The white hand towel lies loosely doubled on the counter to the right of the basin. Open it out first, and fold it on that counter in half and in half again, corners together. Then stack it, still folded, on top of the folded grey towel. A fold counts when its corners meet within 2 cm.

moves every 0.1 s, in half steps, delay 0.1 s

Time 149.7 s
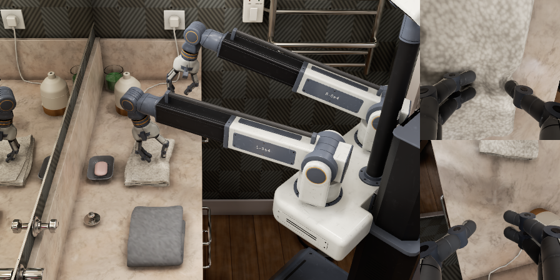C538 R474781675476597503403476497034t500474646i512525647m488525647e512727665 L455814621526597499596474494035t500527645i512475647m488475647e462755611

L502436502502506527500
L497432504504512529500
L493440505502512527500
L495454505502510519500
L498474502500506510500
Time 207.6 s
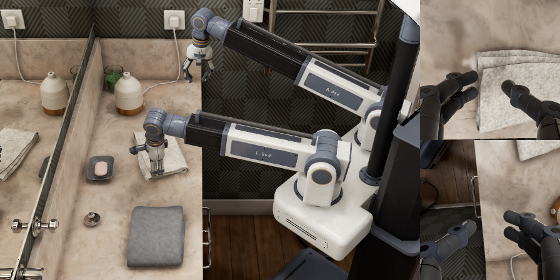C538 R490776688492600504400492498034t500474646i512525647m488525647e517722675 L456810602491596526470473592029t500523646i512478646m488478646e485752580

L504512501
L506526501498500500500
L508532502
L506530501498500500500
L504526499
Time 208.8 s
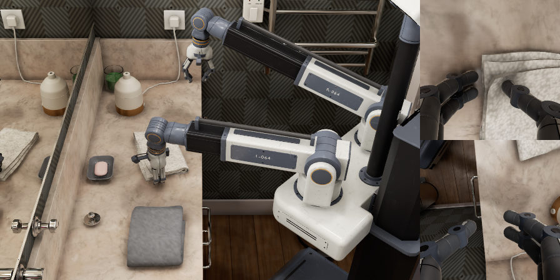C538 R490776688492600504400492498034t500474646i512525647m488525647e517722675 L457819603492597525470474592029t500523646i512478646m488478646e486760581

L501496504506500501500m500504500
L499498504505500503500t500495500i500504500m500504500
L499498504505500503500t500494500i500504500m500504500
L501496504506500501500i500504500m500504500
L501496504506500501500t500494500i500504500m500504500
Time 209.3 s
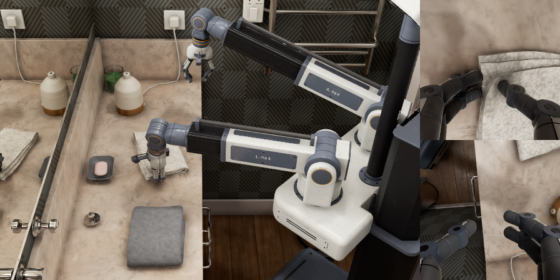C538 R490776688492600504400492498034t500474646i512525647m488525647e517722675 L456819604490595529471470591018t500517646i512482646m488482646e486760580

L499496506t500494499i500505500m500504500
L499496506t500494499i500505500m500504500
L501496506498500500500t500494499i500505500m500505500
L501496504496500499500t500495500i500506500m500505500
L501496504496500499500t500495500i500506500m500506500
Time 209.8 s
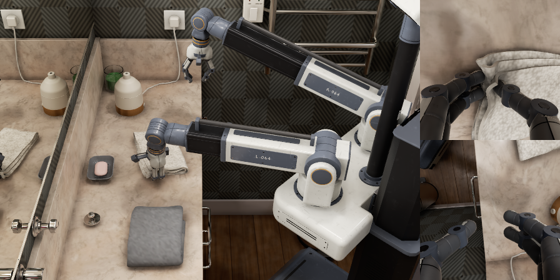C538 R490776688492600504400492498034t500474646i512525647m488525647e517722675 L456819605490595530471469590009t500512646i512486647m488486647e486760580

L500496502496500499500t500500499i500507499m500507499
Lt500500499i500509499m500508499
L502498500i500509498m500508499
Li500509498m500508499
Li500510498m500508499
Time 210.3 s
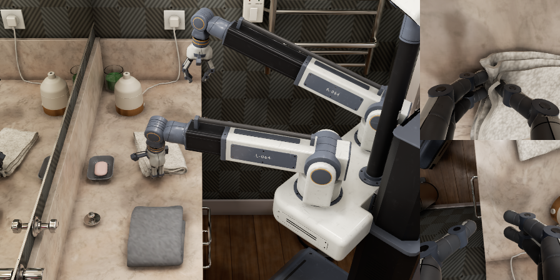C538 R490776688492600504400492498034t500474646i512525647m488525647e517722675 L456818606491596528471471591007t500514647i512491648m488491648e485759582

Lt500497499i500507498m500509498
Lt500489496i500510496m500509496
Lt500476489i500519490m500518490
Lt500466480i500527484m500526484
Lt500466479i500528483m500527484
hold
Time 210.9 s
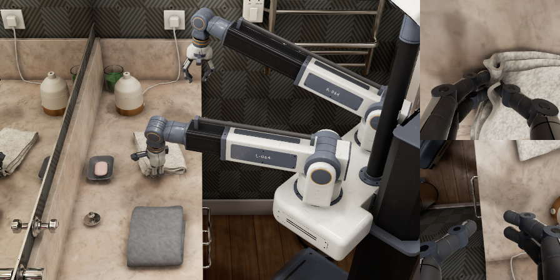C538 R490776688492600504400492498034t500474646i512525647m488525647e517722675 L456819606491596528471471591001t500512646i512494648m488495647e485759582

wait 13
L501476506496500499500
L499456516494500499500
L496440528492500498500
L496438536491500496500
L495446534491500496500
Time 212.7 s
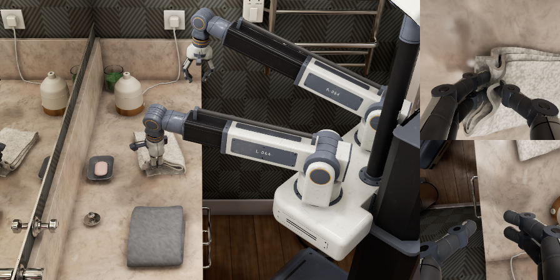C538 R490776688492600504400492498034t500474646i512525647m488525647e517722675 L455808611492597522470476592000t500512645i512494648m488495647e483750589

L496462528
L499478514498500500500
hold
hold
hold
L504512491511500504500
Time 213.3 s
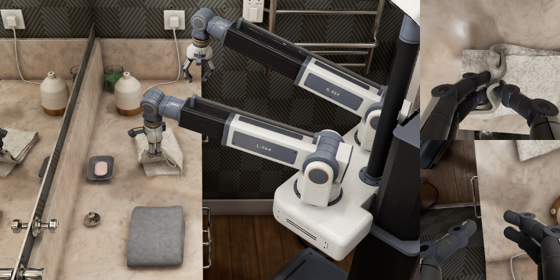C538 R490776688492600504400492498034t500474646i512525647m488525647e517722675 L454804614494598520470479593000t500512645i512494648m488495647e481746593

L504526480523500507500
L506536471530500511500
L506538471534500511500
L508540473534500511500
L507540479530500511500
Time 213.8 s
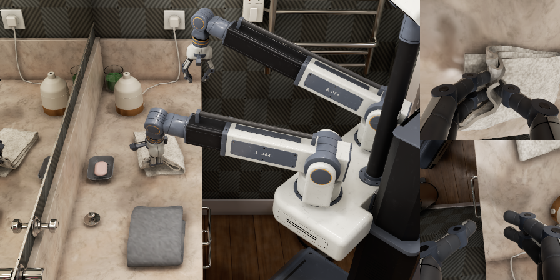C538 R490776688492600504400492498034t500474646i512525647m488525647e517722675 L455812609487590541472457586000t500512645i512494647m488495647e488758576

L504530493523500509500
L499516506513500507500
L496504518i500526485
L495500522
hold
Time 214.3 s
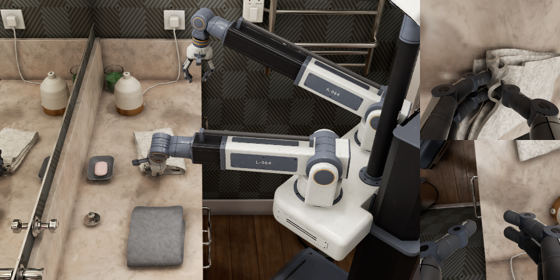C538 R490776688492600504400492498034t500474646i512525647m488525647e517722675 L454817610482583553475444579000t500512646i512495647m488495647e489765573

L501498504
hold
hold
hold
L502496500487500495500t500472483i500522487m500521487
L502494500471500490500t500489493i500505495m500504495
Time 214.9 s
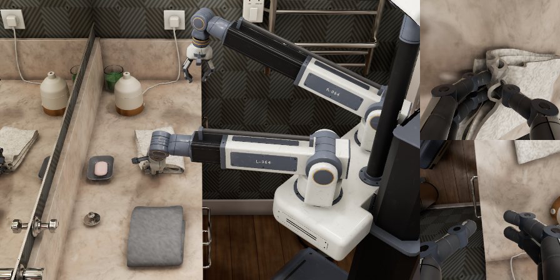C538 R490776688492600504400492498034t500474646i512525647m488525647e517722675 L454817611483583552474445579000t500512646i512495647m488495647e489764575

L500494500464500488500t500510499i500484499m500484499
L500494498462500488500t500518500i500477499m500477500
L503496496462500488500t500521501i500477499m500476500
L502494498464500488500t500517501i500485500m500484500
L502494498466500489500t500506500i500495500m500494500
